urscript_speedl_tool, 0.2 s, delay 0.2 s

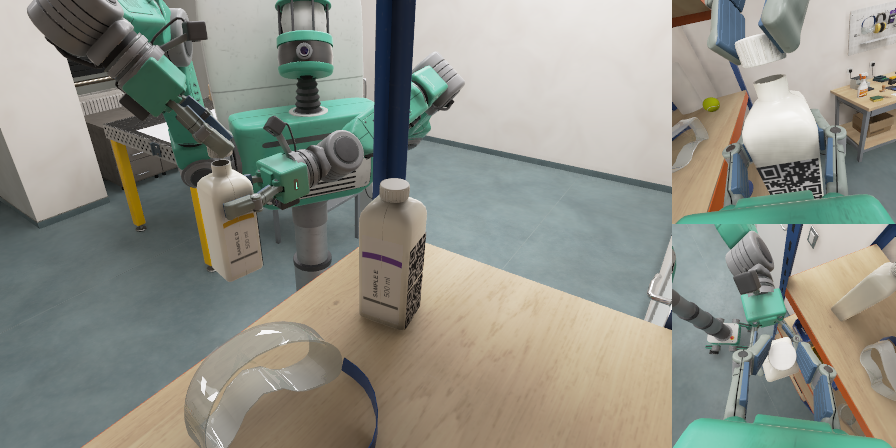R -161 205 600, 61 77 15, 23 1 -97, 31. L -174 293 592, -77 5 -63, -64 0 77, 56. Base. Camera 1765, -1 49 87, 100 2 0

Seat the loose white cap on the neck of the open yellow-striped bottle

speedl(in_tool([0.005, -0.001, 0.001, 0.00, 0.00, 0.00]), a=5) # right
rq_move(254) # right
speedl(in_tool([-0.003, -0.001, -0.008, 0.00, 0.00, 0.00]), a=5) # left
rq_move(152) # left
set_base([0.000, 0.000, 0.00])
